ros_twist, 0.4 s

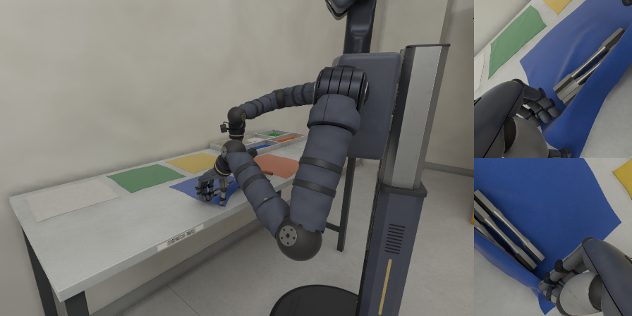R 423 -49 853, -59 5 -81, 81 -6 -59, 0, tips 14 44 123, 24 47 125, 3 48 126, -10 43 56, -22 42 51. L 436 147 816, 3 -1 -100, -92 39 -3, 42, tips 15 -17 125, 21 -74 125, 4 -75 125, -13 -75 121, -27 -76 109. Base. Camera 32 875 1211, 39 -87 -29, -91 -41 0

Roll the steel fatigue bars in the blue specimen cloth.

right_twist: {linear: {x: 0.000, y: 0.000, z: 0.000}, angular: {x: 0.00, y: 0.00, z: 0.00}}
right_gripper: {position: 0.000}
right_thumb: {thumb_x: 0.000, thumb_y: 0.000, thumb_z: 0.000}
right_index: {index_x: 0.000, index_y: 0.000, index_z: 0.000}
right_middle: {middle_x: 0.000, middle_y: 0.000, middle_z: 0.000}
right_ring: {ring_x: 0.000, ring_y: 0.000, ring_z: 0.000}
right_little: {little_x: 0.000, little_y: 0.000, little_z: 0.000}
left_twist: {linear: {x: 0.005, y: -0.001, z: 0.001}, angular: {x: 0.00, y: 0.01, z: 0.00}}
left_gripper: {position: 0.029}
left_thumb: {thumb_x: -0.001, thumb_y: -0.011, thumb_z: 0.000}
left_index: {index_x: 0.000, index_y: 0.016, index_z: 0.000}
left_middle: {middle_x: 0.000, middle_y: 0.016, middle_z: 0.000}
left_ring: {ring_x: 0.000, ring_y: 0.016, ring_z: 0.000}
left_little: {little_x: 0.000, little_y: 0.017, little_z: 0.000}
cmd_vel: {linear: {x: 0.000, y: 0.000}, angular: {z: 0.000}}
